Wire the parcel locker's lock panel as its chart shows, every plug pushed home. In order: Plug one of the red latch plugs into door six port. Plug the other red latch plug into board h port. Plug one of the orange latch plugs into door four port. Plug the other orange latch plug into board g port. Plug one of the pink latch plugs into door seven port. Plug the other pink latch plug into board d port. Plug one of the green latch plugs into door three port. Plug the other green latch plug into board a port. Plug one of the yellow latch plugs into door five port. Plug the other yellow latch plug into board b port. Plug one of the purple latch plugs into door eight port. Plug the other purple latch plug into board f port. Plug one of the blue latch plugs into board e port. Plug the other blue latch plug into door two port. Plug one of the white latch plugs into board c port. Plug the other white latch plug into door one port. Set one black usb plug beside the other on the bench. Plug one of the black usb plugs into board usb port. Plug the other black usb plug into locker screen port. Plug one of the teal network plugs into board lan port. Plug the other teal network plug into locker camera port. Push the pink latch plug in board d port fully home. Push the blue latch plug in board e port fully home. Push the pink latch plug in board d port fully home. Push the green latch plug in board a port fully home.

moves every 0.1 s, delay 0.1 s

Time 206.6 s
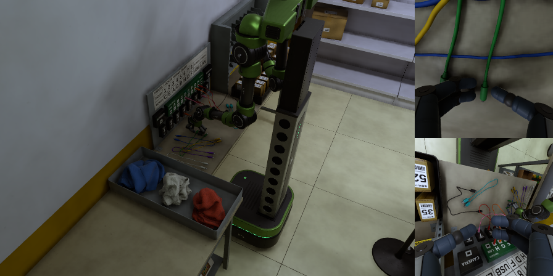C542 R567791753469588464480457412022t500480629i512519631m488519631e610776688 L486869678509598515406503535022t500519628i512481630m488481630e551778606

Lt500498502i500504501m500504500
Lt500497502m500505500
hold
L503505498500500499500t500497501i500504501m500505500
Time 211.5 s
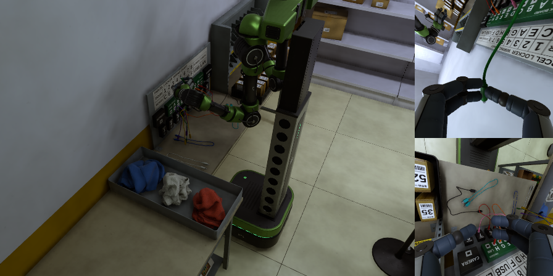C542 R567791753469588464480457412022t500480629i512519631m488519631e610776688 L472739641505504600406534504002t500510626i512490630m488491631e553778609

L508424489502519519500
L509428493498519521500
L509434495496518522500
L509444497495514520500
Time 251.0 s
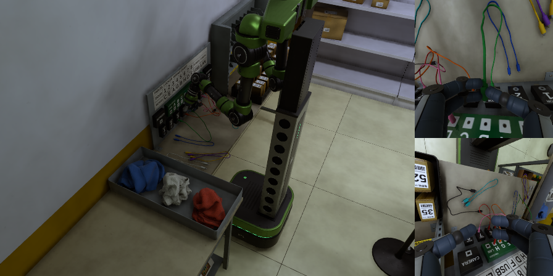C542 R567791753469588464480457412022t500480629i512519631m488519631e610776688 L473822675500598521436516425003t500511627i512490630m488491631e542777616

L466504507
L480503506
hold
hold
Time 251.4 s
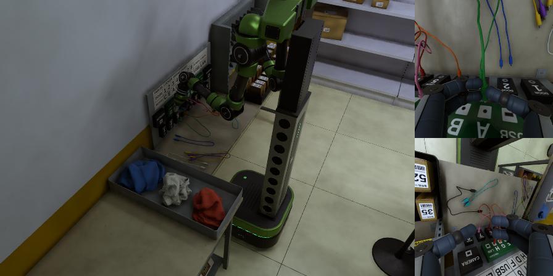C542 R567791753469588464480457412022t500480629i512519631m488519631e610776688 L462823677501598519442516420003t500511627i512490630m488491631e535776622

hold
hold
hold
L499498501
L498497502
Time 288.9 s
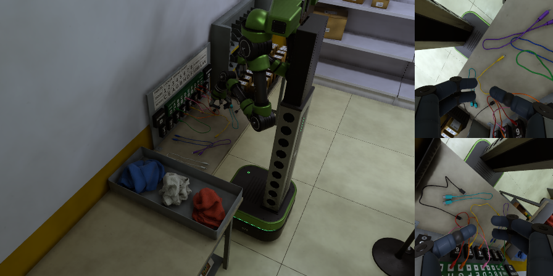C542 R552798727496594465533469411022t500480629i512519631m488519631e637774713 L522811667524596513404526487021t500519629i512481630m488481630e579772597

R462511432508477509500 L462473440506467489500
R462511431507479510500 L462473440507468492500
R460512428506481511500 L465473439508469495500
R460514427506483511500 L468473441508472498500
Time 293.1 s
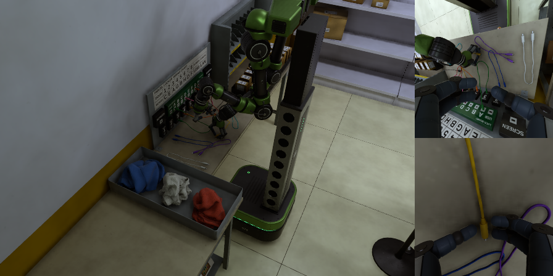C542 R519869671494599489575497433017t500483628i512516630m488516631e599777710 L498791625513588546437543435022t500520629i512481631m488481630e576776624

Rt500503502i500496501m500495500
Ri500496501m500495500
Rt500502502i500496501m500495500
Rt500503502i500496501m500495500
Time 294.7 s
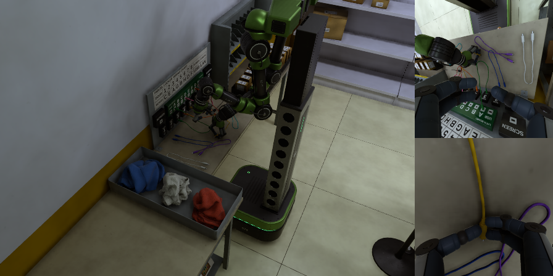C542 R519868670494599489575497433004t500488626i512510629m488509630e600777710 L497791625513588546437543435022t500520629i512481631m488481630e576776624

hold
R501497500t500505498
hold
hold
R501490500
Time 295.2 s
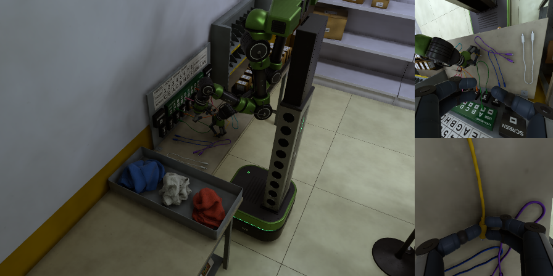C542 R519867670494599489575497434005t500488627i512510629m488509630e600777711 L498791625513588546437543435022t500520629i512481631m488481630e576776624

R501478500
R501463500
R502451500
R501437500t500506497i500494497m500494497
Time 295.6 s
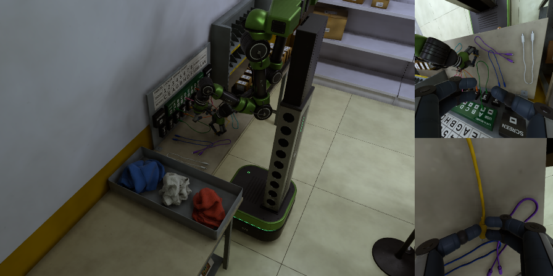C542 R519859670494599489575497433005t500488627i512510629m488509630e603778713 L497791625513588546437543435022t500520629i512481631m488481630e576776624

R501427501t500508496m500493497
R500420501500500500500t500509495i500493496m500492496
R498418501498503501500i500492496
R493420503492512505500t500509495m500491495
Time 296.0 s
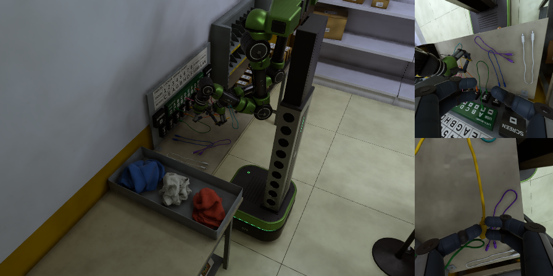C542 R519832670493599488574497433003t500489627i512510630m488509630e606778715 L498791625513588546437543435022t500520629i512481631m488481630e576776624

R485425506485523509500
R472440510482533509500
R460457513482539507500
R449474514484542503500
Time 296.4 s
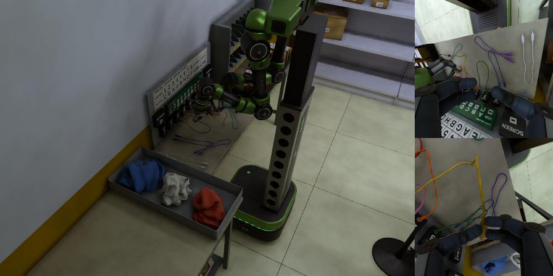C542 R512813672481595476555491417003t500489627i512510630m488509631e603778714 L498791625513588546437543435022t500520629i512481631m488481630e576776624

R443486515486544499500
R438494515490545496500
R437499515493544493500t500507496i500492496m500492495
R439508514499541489500t500508496m500491495
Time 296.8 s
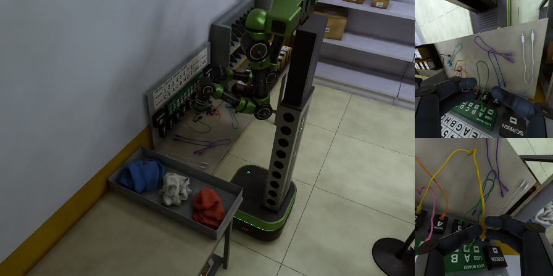C542 R493808677469592475509476403003t500489627i512510630m488509631e585774707 L498791625513588546437543435022t500520629i512481631m488481630e576776624

R443517514503536484500t500509495i500491495
R453526513505527483500
R465533513505517486500
R474531514504508491500
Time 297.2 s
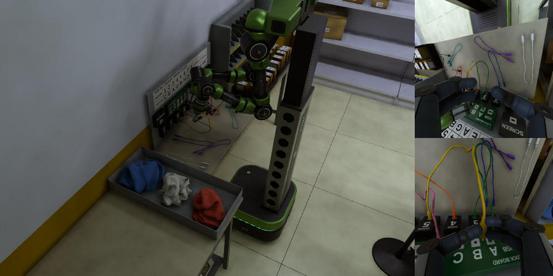C542 R475815681477597488468481407003t500489627i512510630m488509631e561762700 L497791625513588546437543435022t500520629i512481631m488481630e576776624

R478523514502503496500
R484512512
R491505507
hold
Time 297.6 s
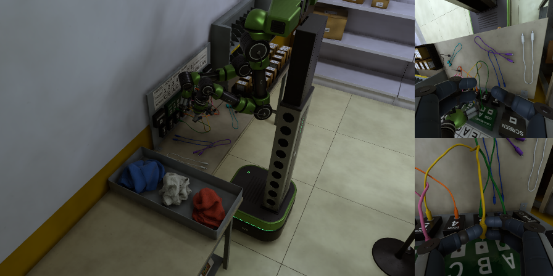C542 R467822685483598491463485408003t500490627i512510630m488509631e552755700 L498791625513588546437543435022t500520629i512481631m488481630e576776624

Rt500505498i500494497m500493496
hold
hold
Rt500506497i500493496
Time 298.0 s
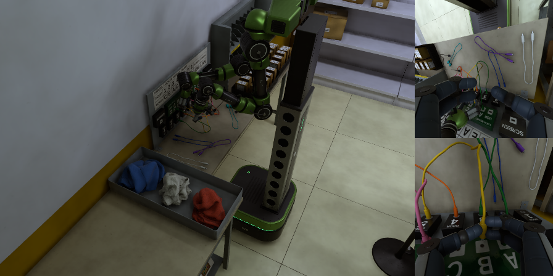C542 R467823685482598491463485408003t500489627i512510631m488509631e552755700 L497791625513588546437543435022t500520629i512481631m488481630e576776624

R501499502
R498499503499499499500
R495499505499498498500
R494498505
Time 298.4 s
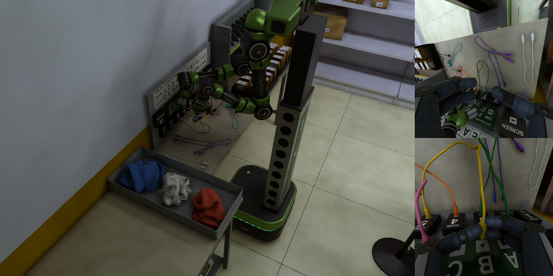C542 R466823686483598490464485408003t500489627i512510631m488509631e551754700 L498791625513588546437543435022t500520629i512481631m488481630e576776624

R495499505
R496499504500500499500
R496499503
R495499503
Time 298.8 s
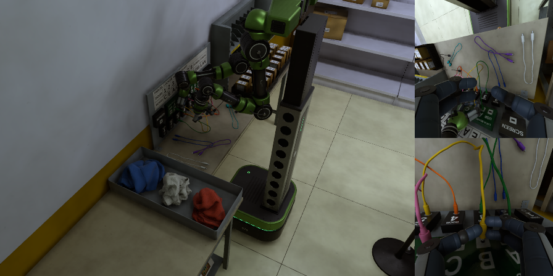C542 R464822687485598490464485408003t500489627i512510631m488509631e548752700 L497791625513588546437543435022t500520629i512481631m488481630e576776624

R495499504
R493499505
R492499506t500507496i500492495m500492495
R491499506t500509495i500491495m500491495
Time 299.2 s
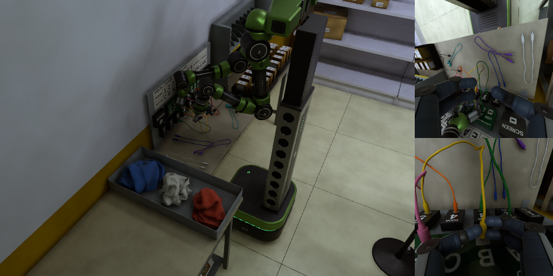C542 R462823688486598490464485408003t500489627i512510631m488509631e546750700 L498791625513588546437543435022t500520629i512481631m488481630e576776624

R490499507
R490498507i500490494m500490494
hold
hold
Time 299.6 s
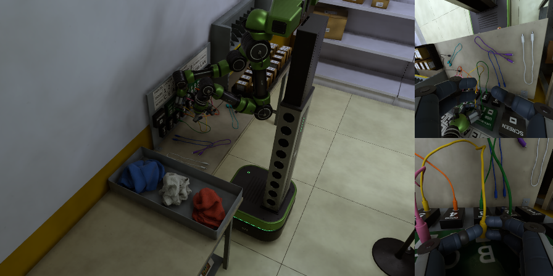C542 R461823689486598490464485408003t500490627i512510631m488509631e544748700 L498791625513588546437543435022t500520629i512481631m488481630e576776624

R496499503
R500499501
R503499500
R502499500
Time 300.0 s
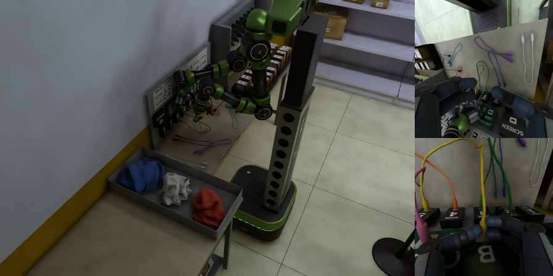C542 R461823689485598490464485408003t500490627i512510631m488509631e545749700 L498791625513588546437543435022t500520629i512481631m488481630e576776624

R501499501
hold
hold
R500499501t500506497i500494497m500493496
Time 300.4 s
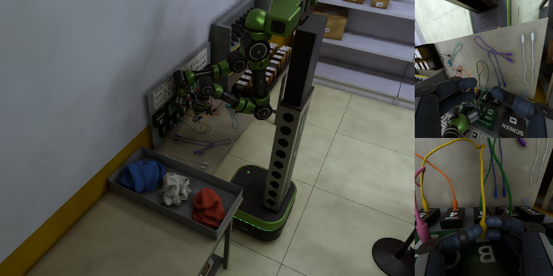C542 R461823689485598490464485408003t500490627i512510631m488509631e546749700 L497791625513588546437543435022t500520629i512481631m488481630e576776624

Rt500501499i500498499m500498499
Rt500499500i500501500m500501500
Rt500498500i500503500m500503500
Rt500497500i500504500m500504500
Rt500494501i500506500m500507500
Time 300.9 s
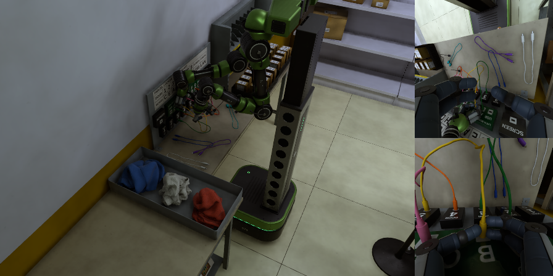C542 R461822689485598490464485408008t500487627i512513631m488511631e545749700 L498791625513588546437543435022t500520629i512481631m488481630e576776624

Rt500491502i500507500m500508500
Rt500492502m500507500
Rt500497502i500503500
Rt500500501
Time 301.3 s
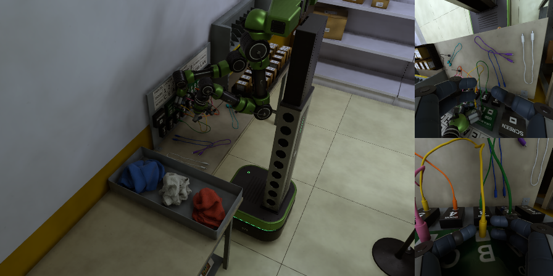C542 R461823689485598490464485408023t500479629i512519631m488519631e545749700 L497791625513588546437543435022t500520629i512481631m488481630e576776624

R503496500
R507489500
R515482498499500502500 L500500500
R528480497497498506500 L500500500500500499500
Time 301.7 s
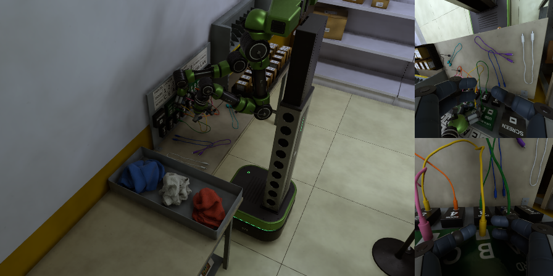C542 R462820688484598490464485408022t500480629i512519631m488519631e548752701 L497791625513588546437543435022t500520629i512481631m488481630e576776624

R542481500494496510500 L500500501
R555482513492494512500 L500499501
R563483528491493511500
R566483540491492508500
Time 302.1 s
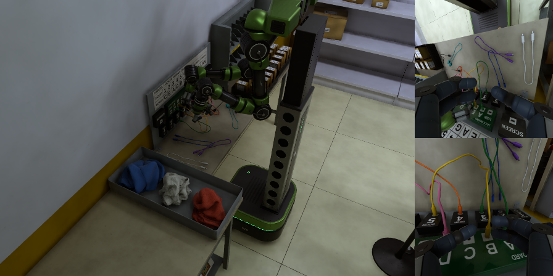C542 R477814691474595481472474408022t500480629i512519631m488519631e570768707 L497791625514588546437544435022t500520629i512481631m488481630e575776624

R565484547491491505500
R564485549492490502500
R563485550493490500500
R563485549494490499500
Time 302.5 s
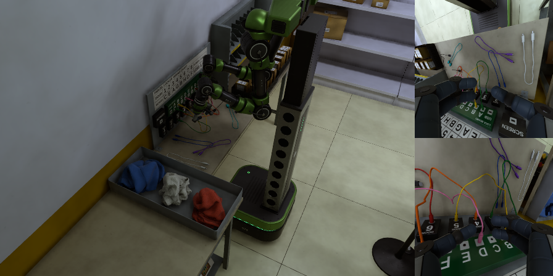C542 R498809707473591470482464408022t500480629i512519631m488519631e592776716 L497791626514588546437544435022t500520629i512481631m488481630e574776624

R563485549494489499500
R563486549494490498500
R563486549495490498500
R563486549496492498500
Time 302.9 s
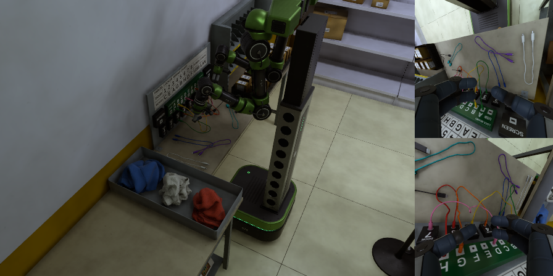C542 R518804723478589460492458410022t500480629i512519631m488519631e609778718 L497791626514588546437544435022t500520629i512481631m488481630e574776624

R563486549497493499500
R563485548497496499500
R563485548
R563485548499501500500
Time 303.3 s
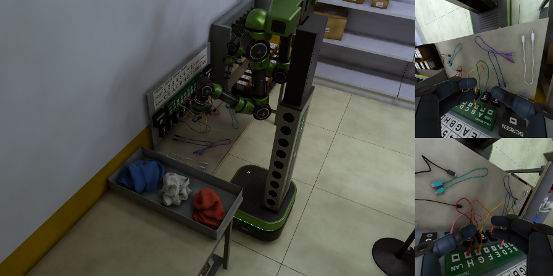C542 R541799741481587455497454411022t500480629i512519631m488519631e620777714 L497791626514588546437544435022t500520629i512481631m488481630e574777624

R563486548500504501500
R563486548501508501500
R561487546502510501500
R556488542503512501500
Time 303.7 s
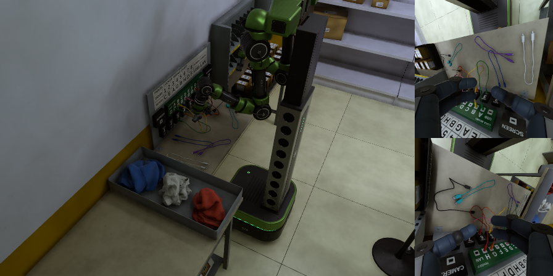C542 R559794755476587457492454412022t500480629i512519631m488519631e622777706 L497791626514588546437544435022t500520629i512481631m488481630e574777624

R549489536503512501500
R540492529503511501500
R530494522502509500500
R518496513
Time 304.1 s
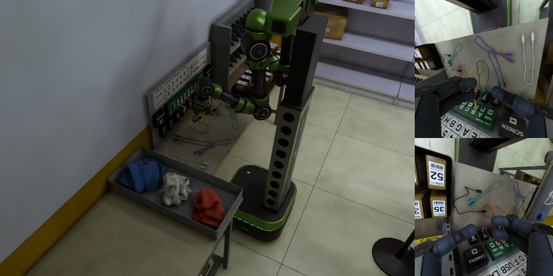C542 R572791765469588463482456412022t500480629i512519631m488519631e618776702 L497791626514588546437544435022t500520629i512481631m488481630e574777624

R509498507501503499500
hold
hold
hold
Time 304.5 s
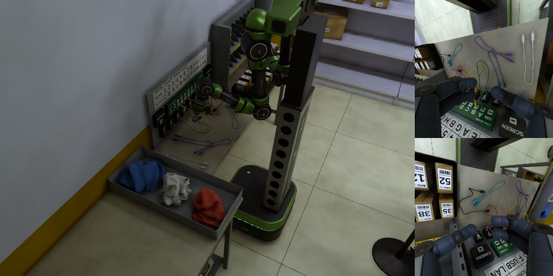C542 R574791767469588464479457412022t500480629i512519631m488519631e617776702 L497791626514588546437543435022t500520629i512481631m488481630e574777624

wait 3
L501500499
hold
hold
L500500499
B500495500
B500483500
B500469500
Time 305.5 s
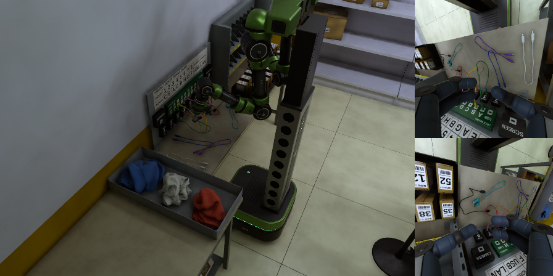C542 R575791768469588464479457412022t500480629i512519631m488519631e619776705 L497791626514588546437544436022t500520629i512481631m488481630e576777627

B500457500
B501451500
B501453500
B500462500
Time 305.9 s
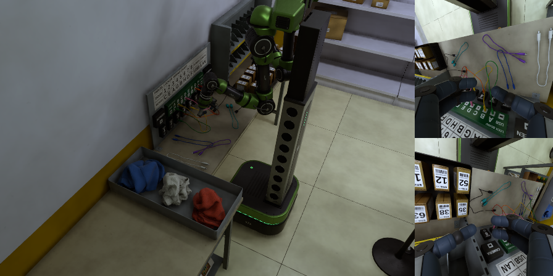C542 R584791786469588464479457412022t500480629i512519631m488519631e628776723 L507791644514588546437543435022t500520629i512481631m488481630e585776644

B500475500
hold
hold
hold
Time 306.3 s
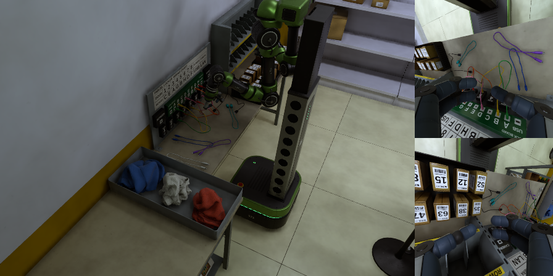C542 R589791794469588464479457412022t500480629i512519631m488519631e632776728 L511791652514588545437543435022t500520629i512481631m488481630e587777650

hold
R503501504
hold
hold
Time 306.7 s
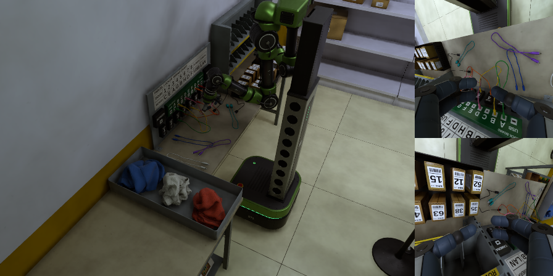C542 R588791792469588464479457412022t500480629i512519631m488519631e631776728 L510791650514588546437544435022t500520629i512481631m488481630e588777650

hold
hold
hold
hold
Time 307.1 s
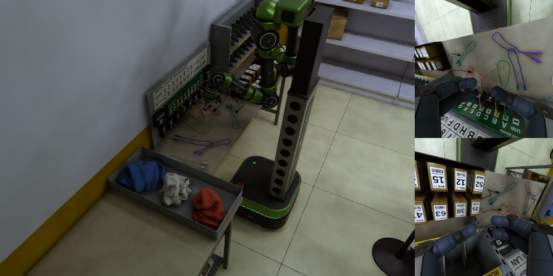C542 R588791792469588464479457412022t500480629i512519631m488519631e631776728 L510791651514588546437543435022t500520629i512481631m488481630e588777650

hold
hold
L495507497500495498500
L489516492500489496500
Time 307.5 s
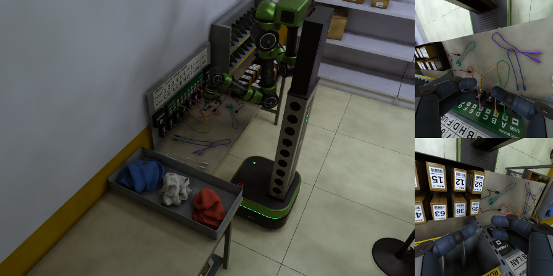C542 R588791792469588464479457412022t500480629i512519631m488519631e631776728 L510791651514588546438544435022t500520629i512481631m488481630e588777650

L480527486500479494500
L474536482499471492500
L469544479497463492500
L466550478494456493500
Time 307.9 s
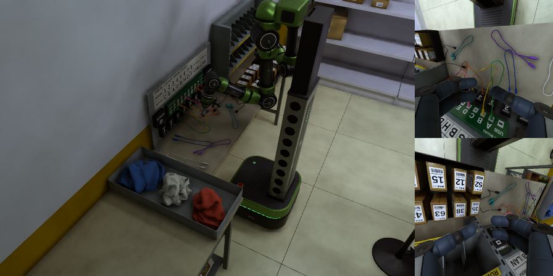C542 R588791792469588464479457412022t500480629i512519631m488519631e631776728 L504800647509587549458548423022t500520629i512481631m488481630e583777649

L465554477490452496500
L466558477486451498500
L469563480482454500500
L474568484479459501500
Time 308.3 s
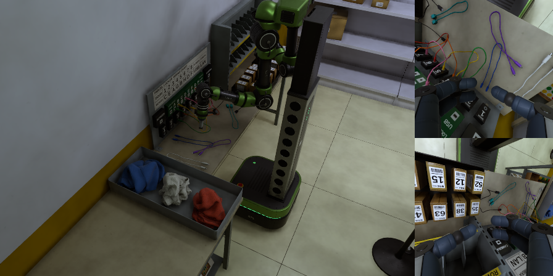C542 R588791792469588464479457412022t500480629i512519631m488519631e631776728 L490821638488593536513537408022t500520629i512481631m488481630e578778648

L481571489477466502500
L488572494477473501500
L494567497479481500500
L498558500483488498500
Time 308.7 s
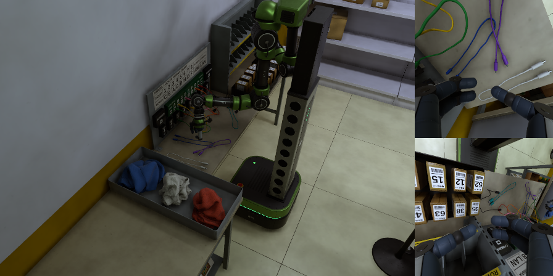C542 R588791792469588464479457412022t500480629i512519631m488519631e631776728 L485842635481598509542517411022t500520629i512481631m488481630e573778647

L500546500489493498500
L500535500494496498500
L501522500
hold
